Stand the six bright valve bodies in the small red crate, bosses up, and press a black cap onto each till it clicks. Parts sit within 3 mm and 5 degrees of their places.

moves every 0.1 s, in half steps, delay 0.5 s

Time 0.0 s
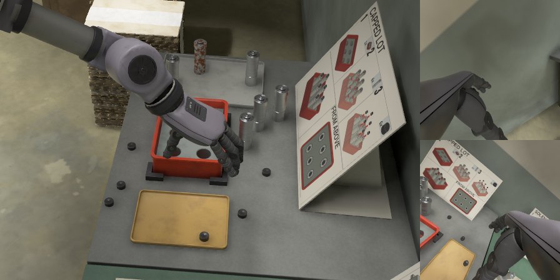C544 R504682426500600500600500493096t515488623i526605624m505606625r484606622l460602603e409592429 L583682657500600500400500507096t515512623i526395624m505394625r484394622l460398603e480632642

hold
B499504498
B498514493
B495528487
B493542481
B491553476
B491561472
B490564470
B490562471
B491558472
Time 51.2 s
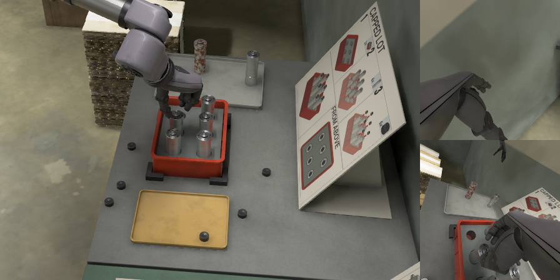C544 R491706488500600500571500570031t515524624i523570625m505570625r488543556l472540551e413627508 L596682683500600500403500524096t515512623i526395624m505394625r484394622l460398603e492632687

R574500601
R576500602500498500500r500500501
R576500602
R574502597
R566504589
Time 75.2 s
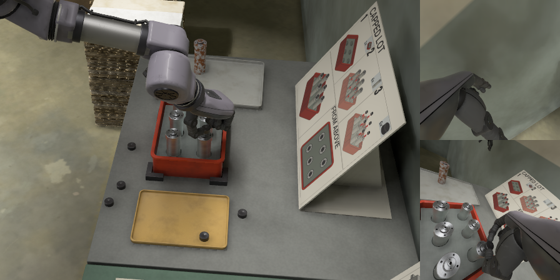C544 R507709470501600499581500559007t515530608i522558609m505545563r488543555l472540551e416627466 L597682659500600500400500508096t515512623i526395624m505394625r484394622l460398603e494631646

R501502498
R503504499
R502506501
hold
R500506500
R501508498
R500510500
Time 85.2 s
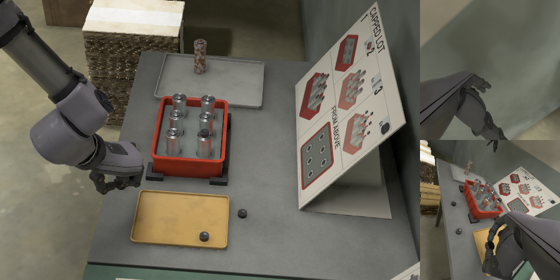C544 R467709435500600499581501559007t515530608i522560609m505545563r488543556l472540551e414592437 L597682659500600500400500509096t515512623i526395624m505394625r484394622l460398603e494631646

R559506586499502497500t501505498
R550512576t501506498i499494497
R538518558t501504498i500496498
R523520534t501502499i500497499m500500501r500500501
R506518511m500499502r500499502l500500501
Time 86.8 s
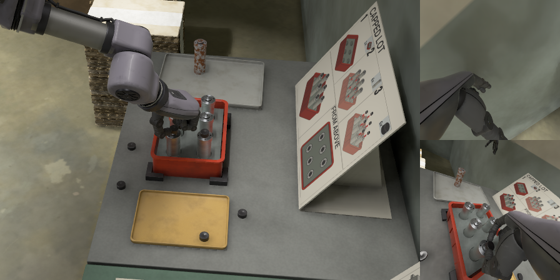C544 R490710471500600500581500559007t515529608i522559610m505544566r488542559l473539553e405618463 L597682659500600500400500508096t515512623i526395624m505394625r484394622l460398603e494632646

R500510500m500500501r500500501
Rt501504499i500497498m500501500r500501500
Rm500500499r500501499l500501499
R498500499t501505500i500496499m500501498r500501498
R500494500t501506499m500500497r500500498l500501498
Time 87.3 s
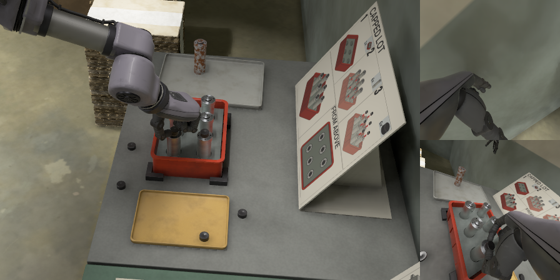C544 R490712471500600500581500559007t515529608i522559609m505544566r488542559l473539553e405619464 L597682659500600500400500508096t515512623i526395624m505394625r484394622l460398603e494632646

R500494500i500495498r500500498
Rt500506498
Rt500504499i500496498
Rt500502499i500498499m500500501r500500501
Rm500500502l500500501
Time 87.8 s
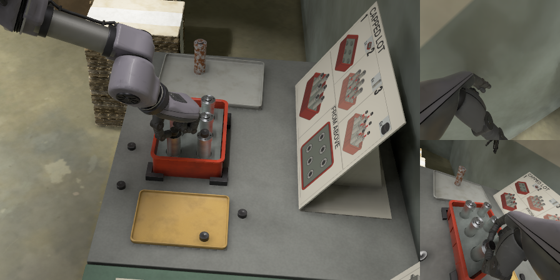C544 R490712471500600500581500559007t516529608i522558609m505545565r488543558l472540552e405620464 L597682659500600500400500508096t515512623i526395624m505394625r484394622l460398603e494632646

Rr500499502l500499502
Rm500500502r500499502
hold
hold
hold
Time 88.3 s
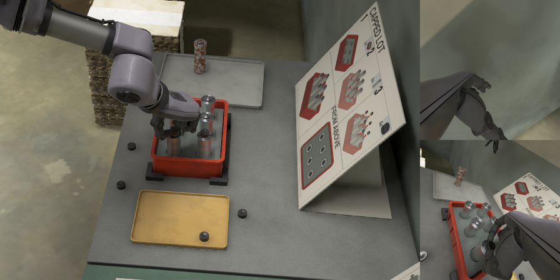C544 R490711471500600500581500559007t515529608i522559609m505544564r488542557l472540551e405619464 L597682659500600500400500508096t515512623i526395624m505394625r484394622l460398603e494632646

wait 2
R500500500500498500500t500501500i500499500
R500500500500496500500t500500501i500499500
R501500498500494500500t500499500i500501500
R503498499
R502492501t500499499i500502500
R499486502500502500500t500498500
R498484499500504500500t500495500i501506500
R500484500500504500500i501507500m500499504r500499503l500499503
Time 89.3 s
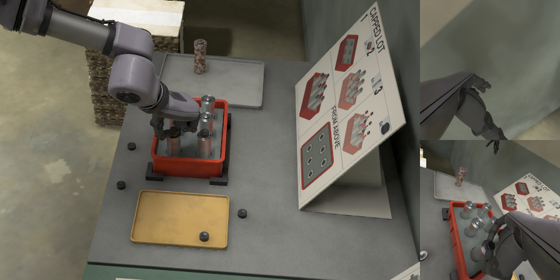C544 R490711471500600500580500560008t515529608i522559609m505544566r488542559l473539553e405619464 L597682659500600500400500508096t515512623i526395624m505394625r484394622l460398603e494632646

R498490499t501499500m500500505r500499505l500499504
R494496498500502500500m500500506r500499505l500499505
Rm500500504r500500504
Rt500501500m500499503l500500502
Rr500500502l500500501
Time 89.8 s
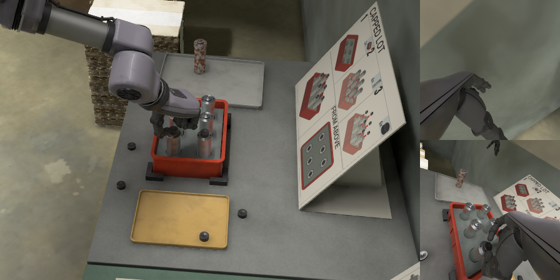C544 R490709471500600500580500560013t515526608i522562609m505544566r488542559l473539553e404617462 L597682659500600500400500509096t515512623i526395624m505394625r484394622l460398603e494632646

Rm500500501l500500501
Rt500501500i500498500
R501500498500498500500t500505500i499495500
R501502498500496500500
R500500500500494500500i500495500
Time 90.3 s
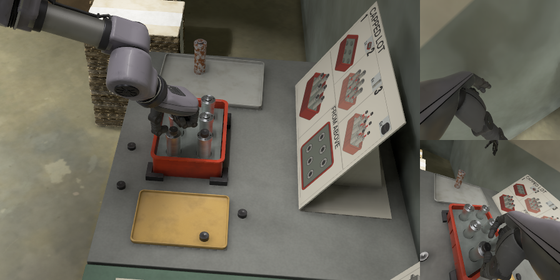C544 R490708471500600500581500559016t515525608i523568609m505543574r489540565l473538559e404616461 L597682659500600500400500508096t515512623i526395624m505394625r484394622l460398603e494632646

R499500502i499495500
R500500500t500501500i500495500
R500500500500502500500t500502500i500495500
R500500500500504500500t500503500i500495500
R500502500500506500500t500504500i500495500
R500502500t500504500i500495500
Rt500504500i500495500
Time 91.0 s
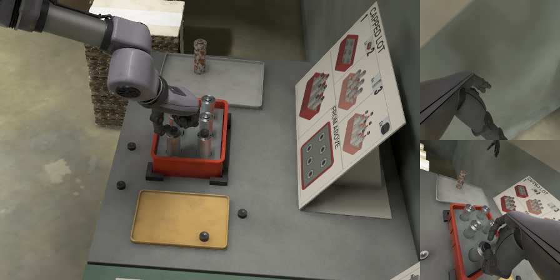C544 R490708471500600500579500561008t515530608i522561610m505544574r489540566l473538559e404616460 L597682659500600500400500508096t515512623i526395624m505394625r484394622l460398603e494632646

Rt500504500
Rt500504500
Rt500504500
R500504500t500504500
R500510500t500505500
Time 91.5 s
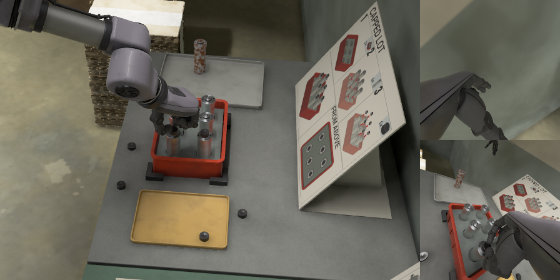C544 R490708471500600500581500559000t516534608i521553610m505544574r489540566l473538559e404616461 L597682659500600500400500508096t515512623i526395624m505394625r484394622l460398603e494632646

R500512500t500501499i500498499
R500512500t501503498i500496497m500500499r500500499l500500499
R500514500t501505497i500493496m500500497r500500497l500500497
R500500500
Rt501506498m500500497r500500497
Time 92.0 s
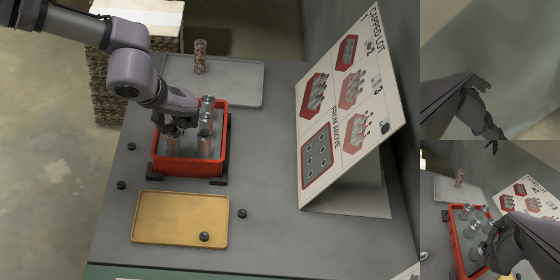C544 R490709471500600500581500559000t515539609i521551610m505544574r489540566l473538559e404617462 L597682659500600500400500508096t515512623i526395624m505394625r484394622l460398603e494632646

Rm500500497r500500497l500500498
Rm500500497l500500498
Rm500500497r500500497l500500498
Rm500500497r500500497l500501498
R498500499m500500497l500501498
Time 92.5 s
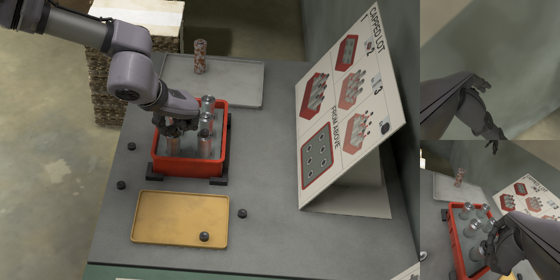C544 R490709471500600500581500559000t515540607i521549609m505544571r489540563l473538557e404617462 L597682659500600500400500508096t515512623i526395624m505394625r484394622l460398603e494632646

R498494499m500500497r500501497l500501498
R500488500m500500497l500501498
R500488500m500501498l500501498
Rm500501498r500501499
Rm500501499r500502499l500501499
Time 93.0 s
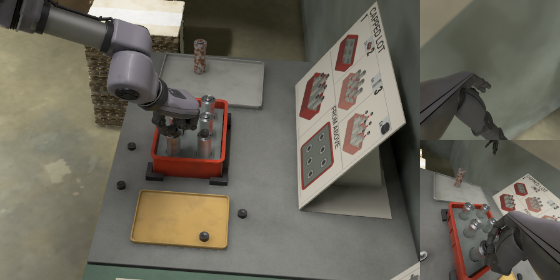C544 R490709471500600500581500559000t515540607i521549609m505544567r489540559l473538554e404617462 L597682659500600500400500508096t515512623i526395624m505394625r484394622l460398603e494632646

hold
R500500500
R490492493t501501499i500500499m500500502r500499502l500499502
R475482483t501492501i501510501m500499507r500499505l500499504
R450482465t501485501i502518501m500500508r500497509l501498508
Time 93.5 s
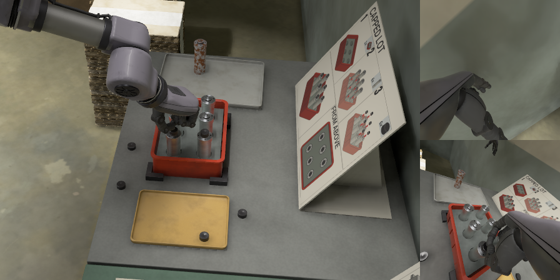C544 R490708471500600500581500559000t515540608i521549609m505545563r488543556l472540551e404616461 L597682659500600500400500508096t515512623i526395624m505394625r484394622l460398603e494632646

R429488452t500486501m500500506r500499507
R416502447t500490501i501511500m500500506r500499505
R415518444t500496500m500499504
R429548452r500499502
R445572461
R466588479
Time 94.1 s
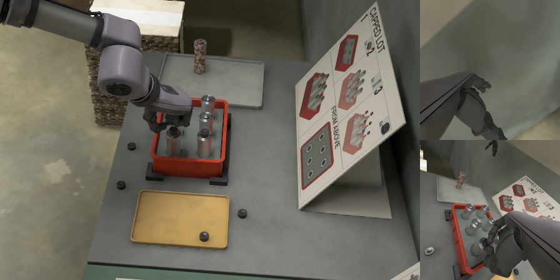C544 R485705468500600500581500559002t516534608i522557609m505544568r488542561l473539555e402608454 L597682659500600500400500509096t515512623i526395624m505394625r484394622l460398603e494632646

R479592489
R491576496
R496554498
R498528499
R500510500
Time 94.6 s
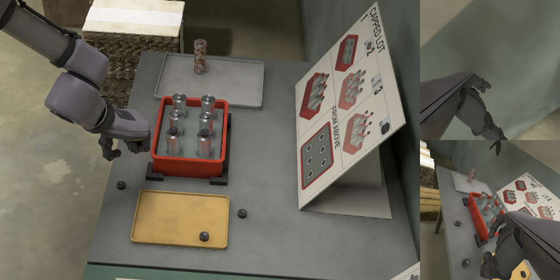C544 R465715455501600500581500558017t516524608i523568609m505543574r489540566l473538559e403602449 L597682659500600500400500508096t515512623i526395624m505394625r484394622l460398603e494632646

hold
hold
R500514500
R500528500
R499530502502500501500
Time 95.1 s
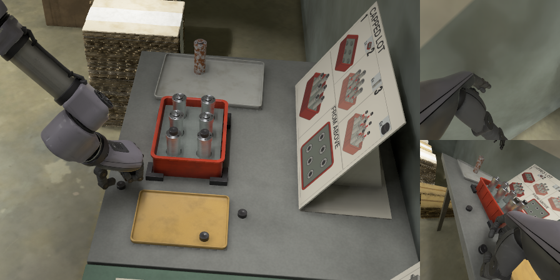C544 R463730454500600500581500559017t516524608i523568609m505543574r489540566l473538559e406614457 L597682659500600500400500508096t515512623i526395624m505394625r484394622l460398603e494632646

R500524500
R499514497
hold
hold
Rt500502500i500499500
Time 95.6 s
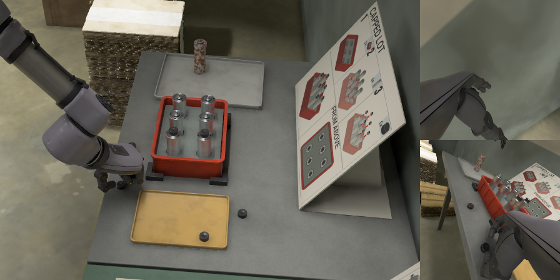C544 R463733454500600500581500559017t516524608i523568609m505543574r489540566l473538559e407616459 L597682659500600500400500508096t515512623i526395624m505394625r484394622l460398603e494632646

Rt500505500i500495500
hold
R500502500i500495500
Ri500495500
hold
Rt500497500i500500501
R500502500t500500499i500499499m500500499r500500499
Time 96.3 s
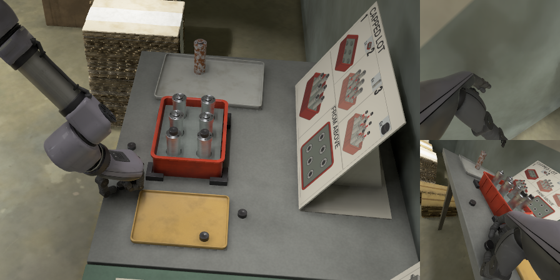C544 R463736454500600500581500559012t516527608i523566609m505543574r489540566l473538559e409619461 L597682659500600500400500508096t515512623i526395624m505394625r484394622l460398603e494632646

Rt500503498i500497498m500500497r500500497l500500498
Rt500507498i499494497
Rm500500497r500500497l500500498
Rt501506499i500494498m500500497r500500497l500500498
Rm500500497r500500497l500500498
